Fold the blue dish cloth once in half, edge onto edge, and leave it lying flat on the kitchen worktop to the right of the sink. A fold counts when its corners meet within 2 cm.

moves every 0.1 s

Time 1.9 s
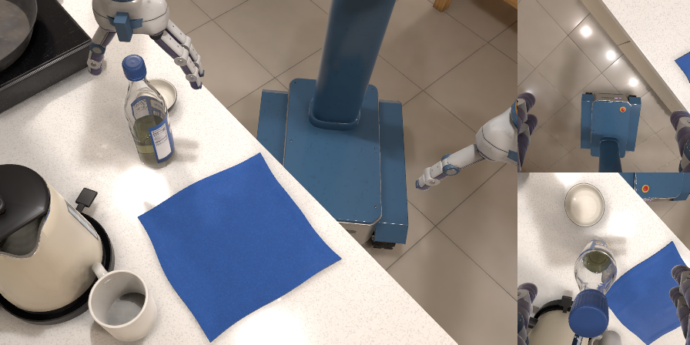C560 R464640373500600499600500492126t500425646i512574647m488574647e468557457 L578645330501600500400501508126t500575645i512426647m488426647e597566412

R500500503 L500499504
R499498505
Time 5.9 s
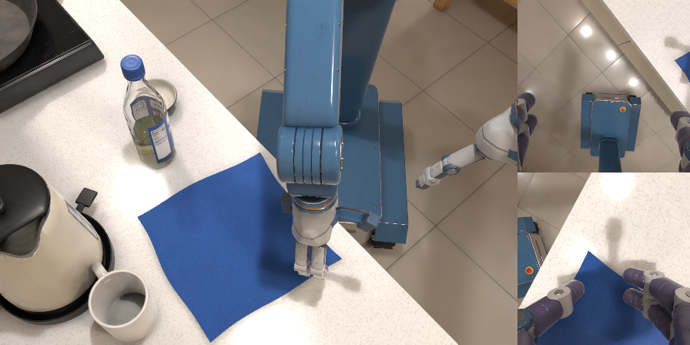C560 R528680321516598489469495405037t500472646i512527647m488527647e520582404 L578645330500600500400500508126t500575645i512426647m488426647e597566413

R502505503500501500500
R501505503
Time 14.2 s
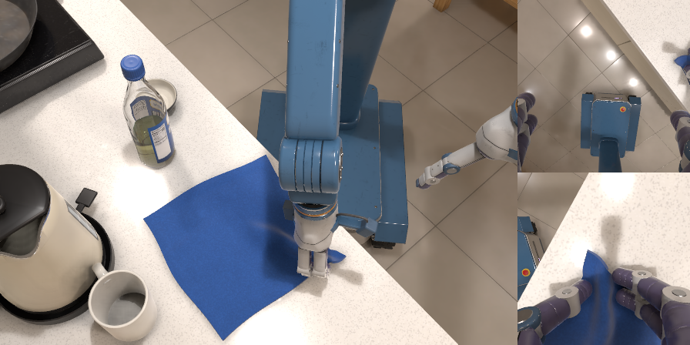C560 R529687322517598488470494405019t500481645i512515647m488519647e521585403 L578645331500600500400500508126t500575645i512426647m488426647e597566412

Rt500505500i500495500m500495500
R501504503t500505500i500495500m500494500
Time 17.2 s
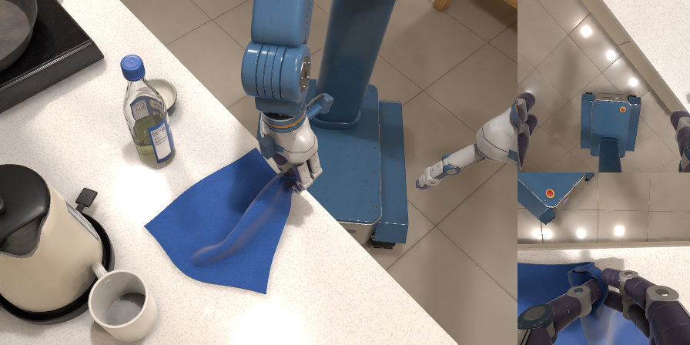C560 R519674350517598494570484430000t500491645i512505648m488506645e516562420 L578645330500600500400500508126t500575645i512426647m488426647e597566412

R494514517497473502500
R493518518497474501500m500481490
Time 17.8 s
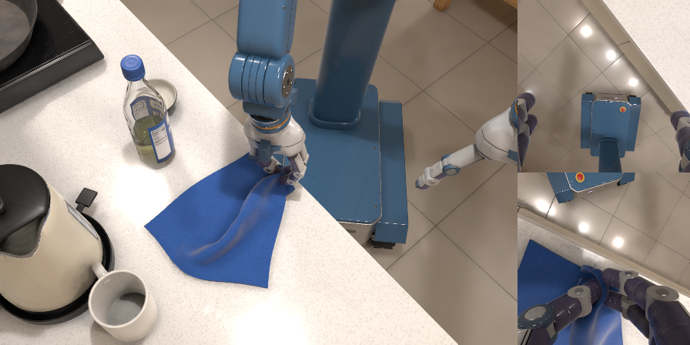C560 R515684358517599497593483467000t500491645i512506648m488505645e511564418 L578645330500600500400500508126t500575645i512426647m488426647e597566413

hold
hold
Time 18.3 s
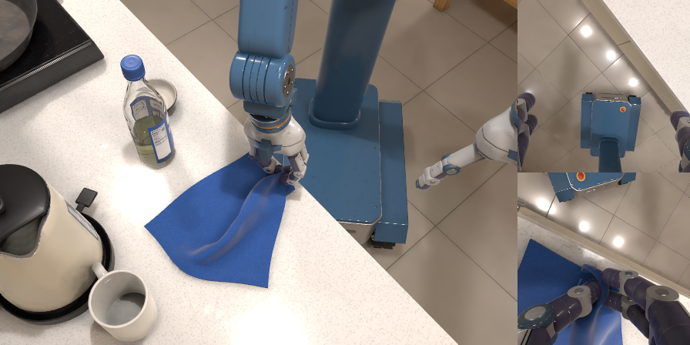C560 R515684358517599497593483467000t500491645i512506648m488505645e511564418 L578645330500600500400500508126t500575645i512426647m488426647e597566413

R501500502
hold
R501499502
hold
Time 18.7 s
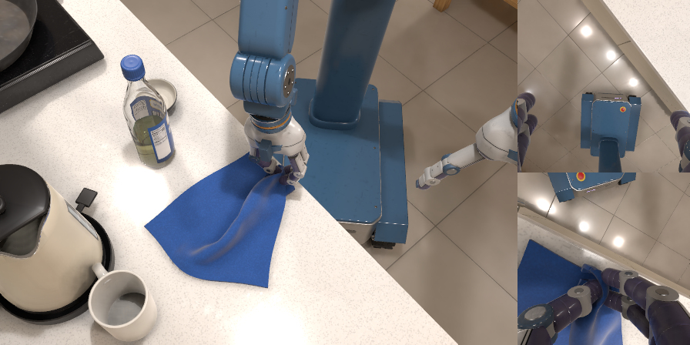C560 R515684358516599497593483467000t500491645i512506648m488505645e511564418 L578645330500600500400500508126t500575645i512426647m488426647e597566412

R501499502
Rt500526484i500477487m500484492
Rt500512493i500492494m500497497
Rt500493499i500510498m500511501
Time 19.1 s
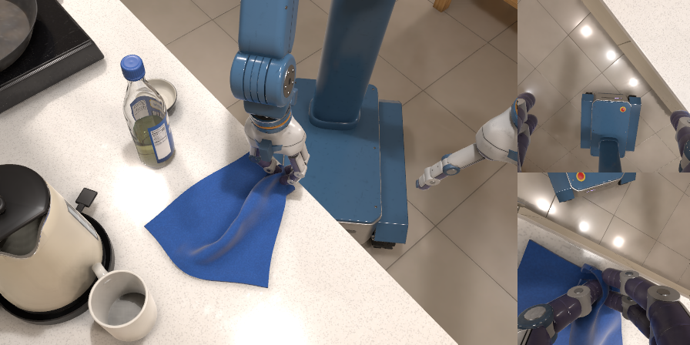C560 R515684358516599497593483467000t500491645i512507647m488507645e511564418 L578645330500600500400500508126t500575645i512426647m488426647e597566412

Rt500487500i500515499m500516502
Rt500484501i500516499m500516502
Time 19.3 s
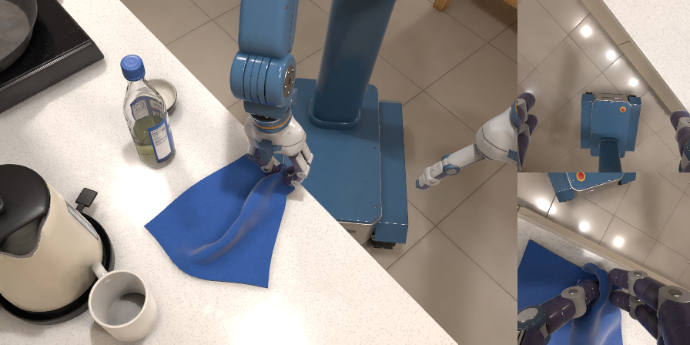C560 R515684358516599497593483467015t500484644i512515646m488516646e511564418 L578645330500600500400500508126t500575645i512426647m488426647e597566412

Ri500512500m500510501
Rt500496501i500505501m500504501
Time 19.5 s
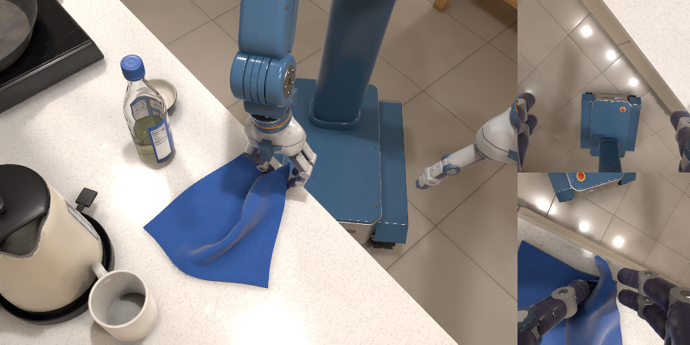C560 R515684358516599497593483467029t500476645i512522646m488522646e511564418 L578645330500600500400500508126t500575645i512426647m488426647e597566412

Ri500500501
R501493502m500499500
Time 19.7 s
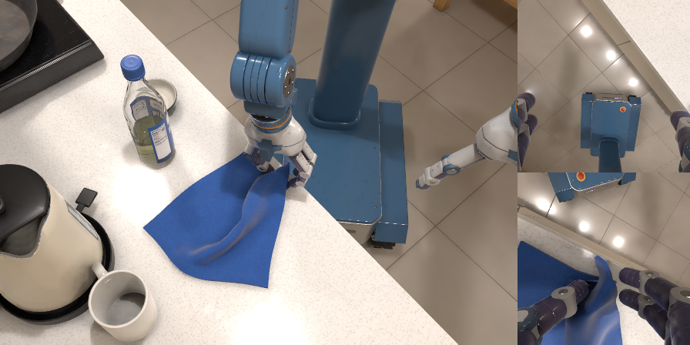C560 R515684358516599497593483467029t500477646i512522647m488523647e511564418 L578645330500600500400500508126t500575645i512426647m488426647e597566412

R501481502t500501500
R498471495500504501500
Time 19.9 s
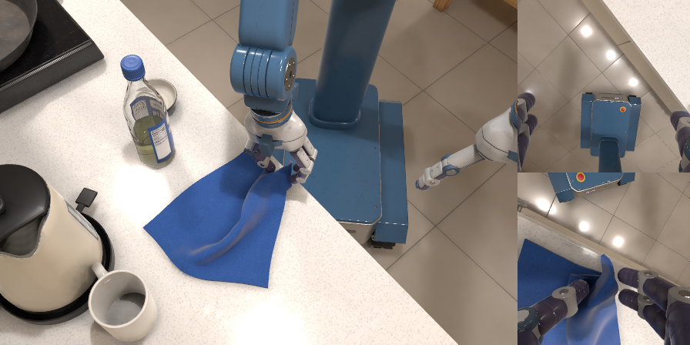C560 R515679357516599496593483466028t500477646i512522647m488522647e512562420 L578645330500600500400500508126t500575645i512426647m488426647e597566412

R493465483500511504500
R489470470500518506500
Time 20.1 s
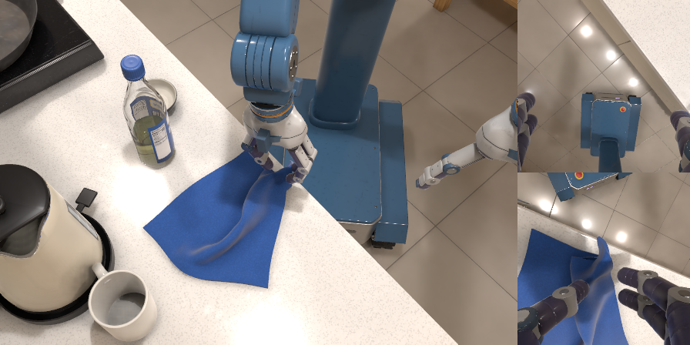C560 R513671352512599495589487457027t500477646i512521647m488522647e512560422 L578645331500600500400500508126t500575645i512426647m488426647e597566412

R486481460499524508500
R485494456498526509500
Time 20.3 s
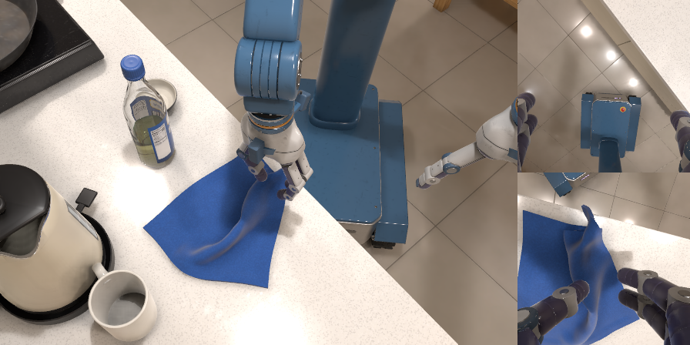C560 R510668343505600493580492441027t500477646i512521647m488522646e513562420 L578645330500600500400500508126t500575645i512426647m488426647e597566413

R485502454497527509500
R485510456496526509500
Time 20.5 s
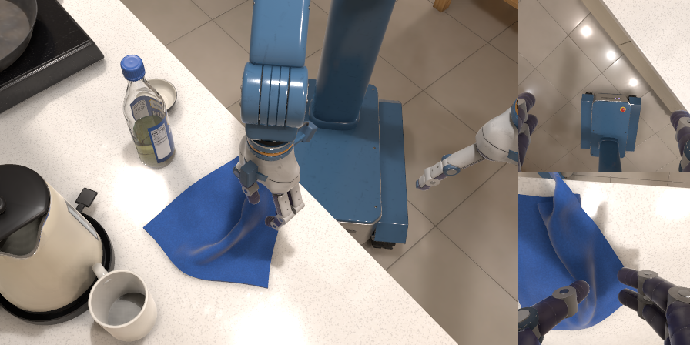C560 R506669332497600491567495426027t500477646i512521647m488522646e514568415 L578645330500600500400500508126t500575645i512426647m488426647e597566413

R485518460494525508500
R487522466494522507500
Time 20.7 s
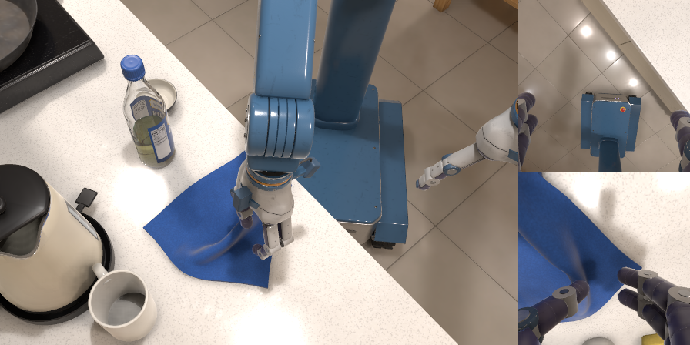C560 R503674323489599488553496415027t500477646i512521647m488522646e514575408 L578645330500600500400500508126t500575645i512426647m488426647e597566413

R491521476495516505500
R495514487496509503500
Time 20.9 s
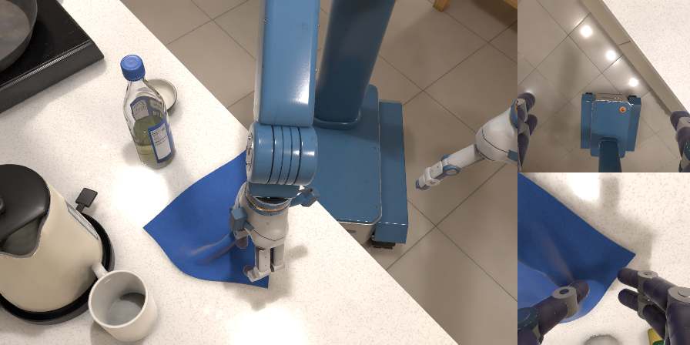C560 R501678318485598487545495411027t500477646i512521647m488522646e514582404 L578645330500600500400500508126t500575645i512426647m488426647e597566413

R499506497
hold
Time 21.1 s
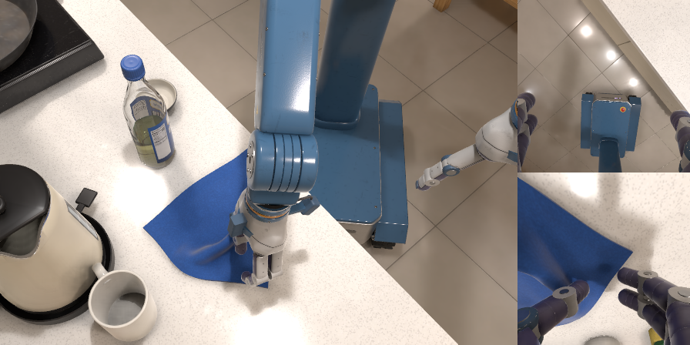C560 R501679317484598487543495410027t500477646i512521647m488522646e514584403 L578645330500600500400500508126t500575645i512426647m488426647e597566413

hold
hold
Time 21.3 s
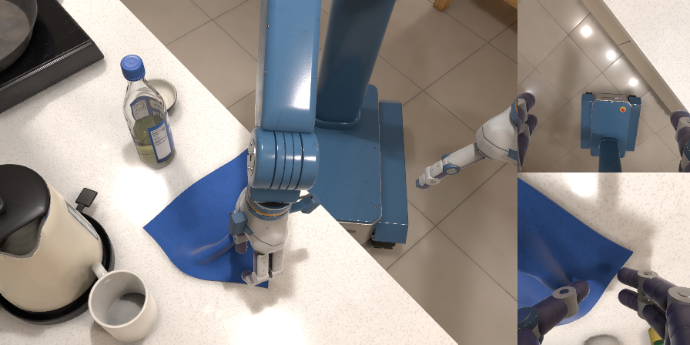C560 R501679317484598486543494410027t500477646i512521647m488522646e514584403 L578645330500600500400500508126t500575645i512426647m488426647e597566413

R501504503t500493500i500508500m500507500
R502511504500500501500
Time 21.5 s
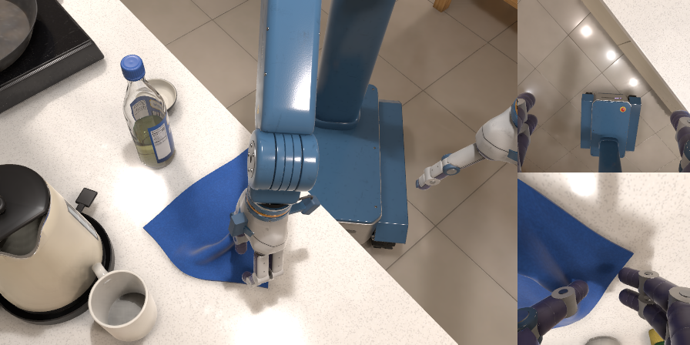C560 R501680317484598486543494410032t500474646i512524647m488524647e514584403 L578645330500600500400500508126t500575645i512426647m488426647e597566413

R502515505
R502513505
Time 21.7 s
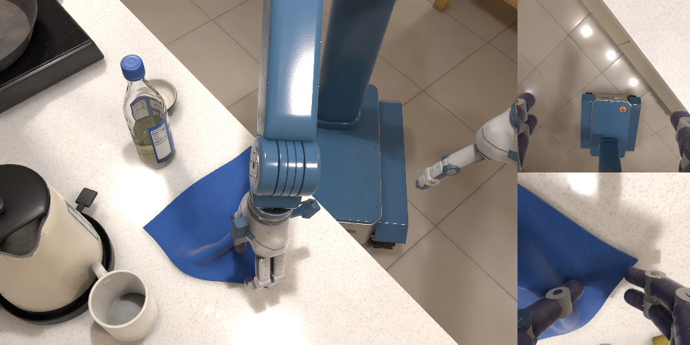C560 R501684318483598486543495410040t500471646i512529647m488528647e514586402 L578645330500600500400500508126t500575645i512426647m488426647e597566413

R501509504
R501505503
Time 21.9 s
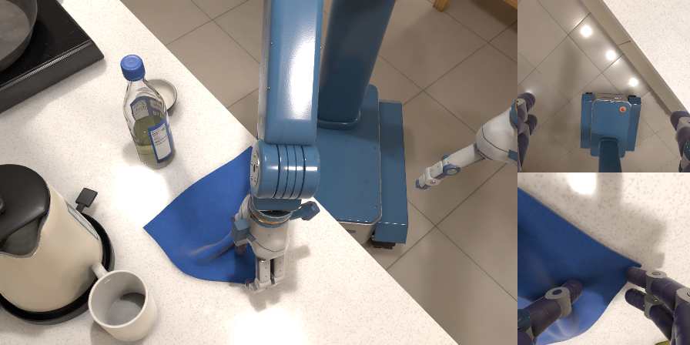C560 R501686318483598486543495410041t500470646i512529647m488529647e514587402 L578645330500600500400500508126t500575645i512426647m488426647e597566413

R500503502
R500503502
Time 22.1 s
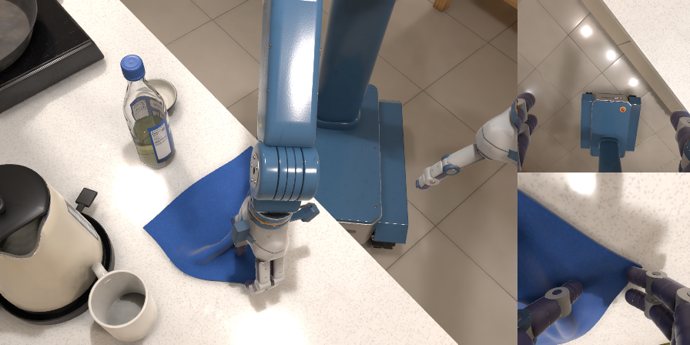C560 R501686318483598486543495410041t500470646i512529647m488529647e514587401 L578645330500600500400500508126t500575645i512426647m488426647e597566413

R500503503
R500502503
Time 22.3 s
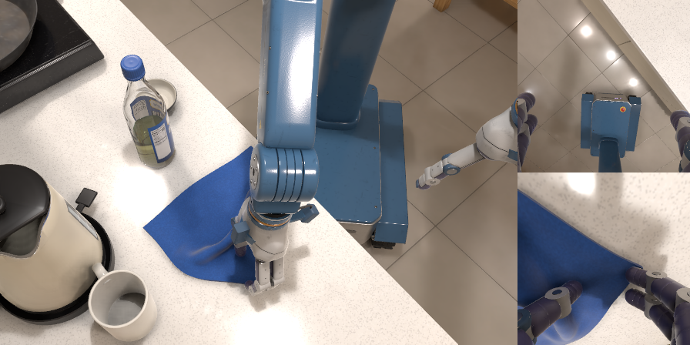C560 R501687318483598486543495410041t500470646i512529647m488529647e514588401 L578645330500600500400500508126t500575645i512426647m488426647e597566413

R500503503
Rt500499500
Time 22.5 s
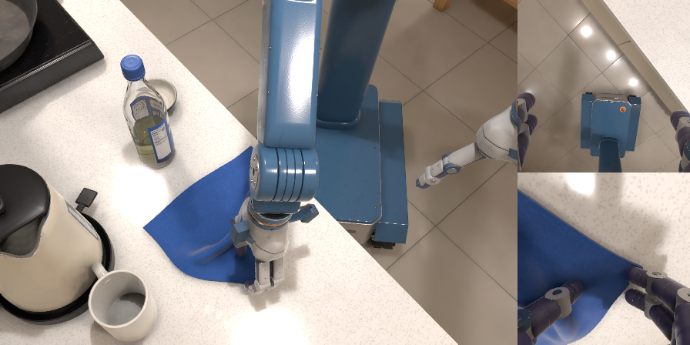C560 R501687318483598486543495410041t500471645i512529647m488529647e514588401 L578645331500600500400500508126t500575645i512426647m488426647e597566413

R500502502
hold
R500503502
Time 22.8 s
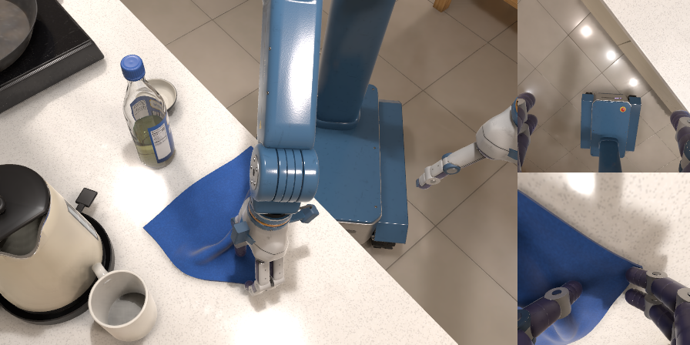C560 R501687318483598486543495410041t500470645i512529647m488529647e514588401 L578645331500600500400500508126t500575645i512426647m488426647e597566412

hold
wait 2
Rt500504500i500495500m500495500
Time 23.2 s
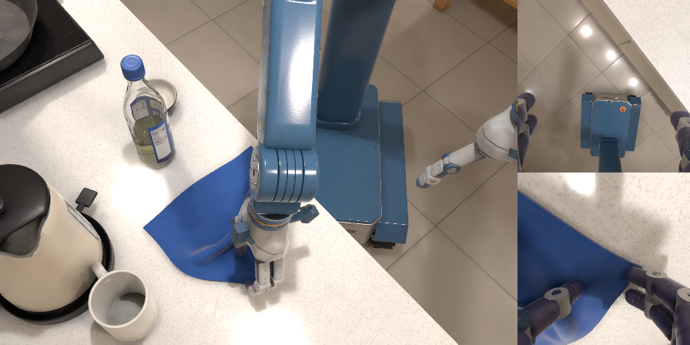C560 R501687318483598486543495410041t500470645i512529647m488529647e514589401 L578645331500600500400500508126t500575645i512426647m488426647e597566412

hold
Rm500495500
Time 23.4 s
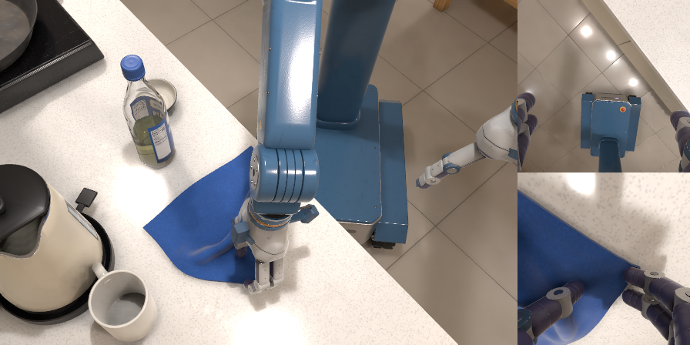C560 R501687318483598486543495410036t500473645i512526647m488525647e514589401 L578645331500600500400500508126t500575645i512426647m488426647e597566412

Rt500504500i500495500m500495500
Rt500504500i500495500m500495500
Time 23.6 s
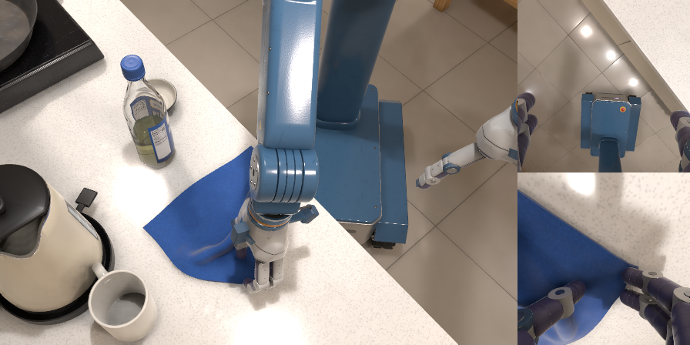C560 R501687318483598486543494410032t500474645i512525646m488523647e514589401 L578645331500600500400500508126t500575645i512426647m488426647e597566412

Rt500504500m500495500
Rt500504500i500495500m500495500
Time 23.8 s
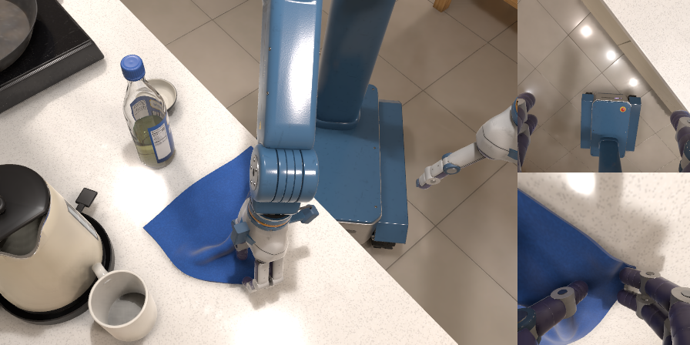C560 R501687317483598486543494410027t500477645i512523646m488520647e514589401 L578645331500600500400500508126t500575645i512426647m488426647e597566412

Rt500504500m500495500
Ri500496500m500495500
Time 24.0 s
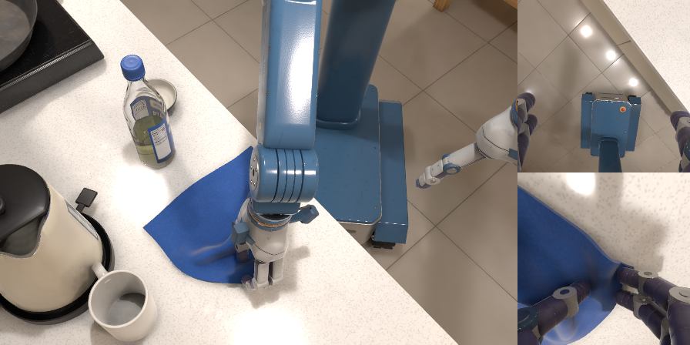C560 R501687317483598486543494410023t500479645i512521646m488517647e514588401 L578645331500600500400500508126t500575645i512426647m488426647e597566412

Rt500503501i500496501m500495500
Rt500503501m500495500
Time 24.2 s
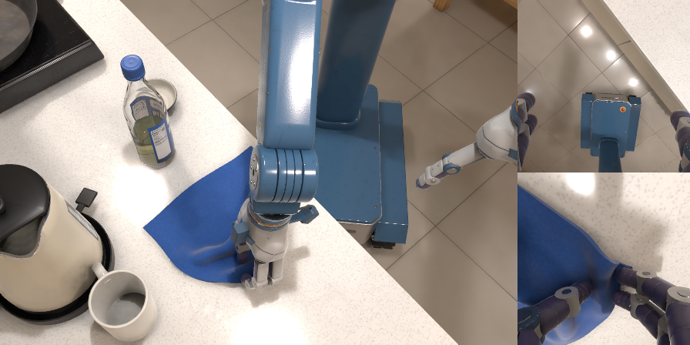C560 R501687317483598486543494410019t500480645i512519646m488514647e514588401 L578645331500600500400500508126t500575645i512426647m488426647e597566412

Rt500504501i500496501m500495500
Rt500505500i500495500m500495500
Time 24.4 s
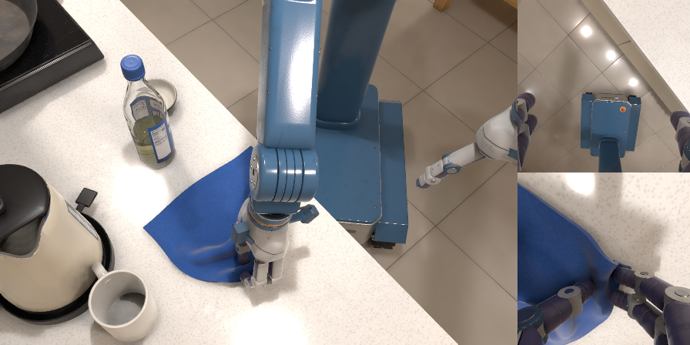C560 R501687317484598486543494410015t500483646i512518647m488511647e514588401 L578645331500600500400500508126t500575645i512426647m488426647e597566412

Rt500505500i500495500m500495500
Rt500505500i500495500m500495500
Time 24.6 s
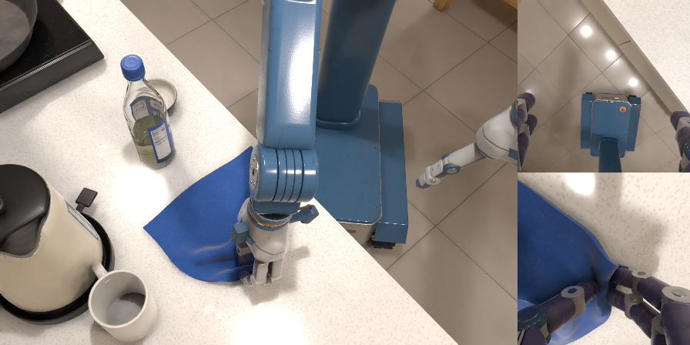C560 R501687317484598486543494410009t500486645i512515646m488509647e514588401 L578645331500600500400500508126t500575645i512426647m488426647e597566412

Rt500505500i500495500m500495500
Rt500505500i500496500m500494500
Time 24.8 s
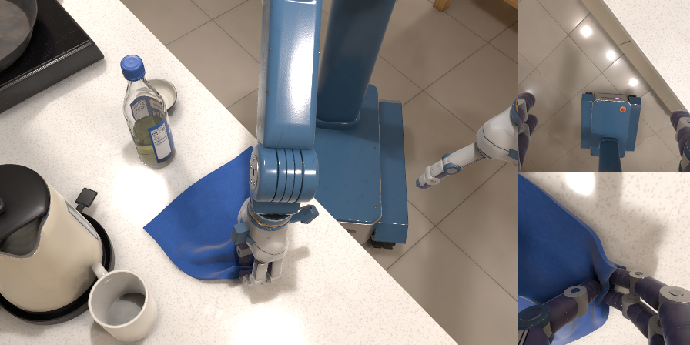C560 R501687317484598486543494410005t500488646i512513646m488507647e514588401 L578645331500600500400500508126t500575645i512426647m488426647e597566412

Rt500505500i500496501m500494500
Rt500506500i500501501m500493499
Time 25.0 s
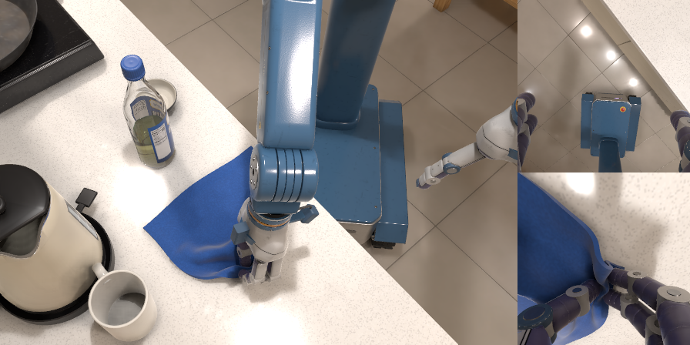C560 R501687317484598486543494410003t500489646i512511647m488506648e514588401 L578645331500600500400500508126t500575645i512426647m488426647e597566412

Rt500507497i500496499m500493497
Rt500519490i500486494m500483491
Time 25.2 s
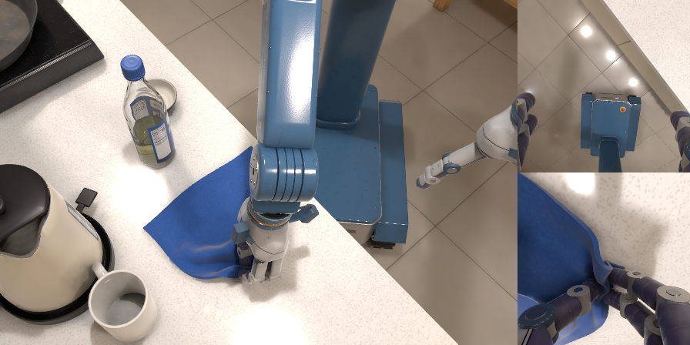C560 R501687318483598486543494410002t500490646i512511646m488506648e514588401 L578645331500600500400500508126t500575645i512426647m488426647e597566412

Rt500529482i500477489m500474485
R500503503t500531480i500477489m500472484
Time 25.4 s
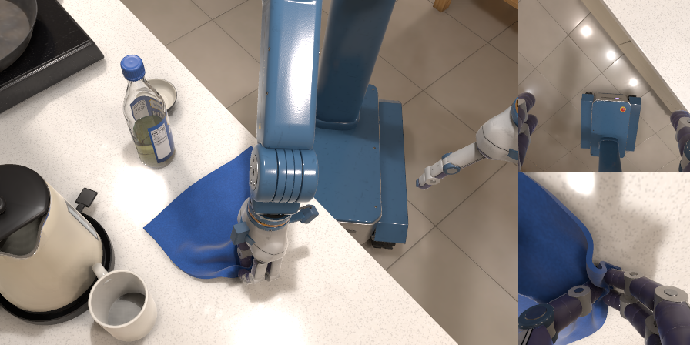C560 R501687318483598486543494410000t500491645i512508645m488506648e514588401 L578645330500600500400500508126t500575645i512426647m488426647e597566412

hold
hold
R499491504500499500500
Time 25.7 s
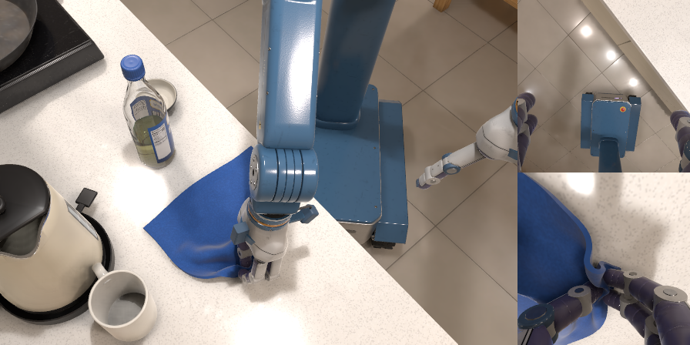C560 R501687318483598486543494410000t500491645i512507645m488506648e514588401 L578645331500600500400500508126t500575645i512426647m488426647e597566412

R496481505501496500500
R490471508501492500500
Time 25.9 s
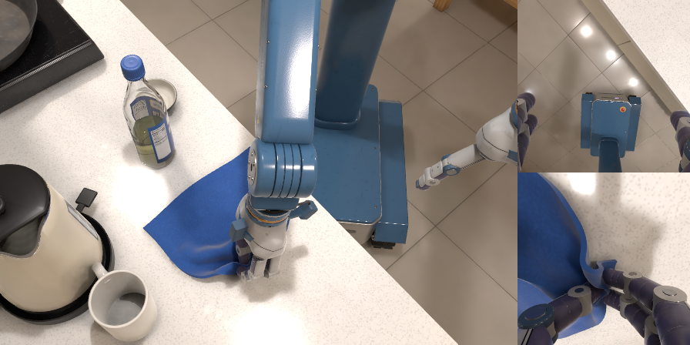C560 R500684318484598486545495411000t500491645i512507645m488506648e514586402 L578645330500600500400500508126t500575645i512426647m488426647e597567413

R484465512502487499500
R477468515503481499500
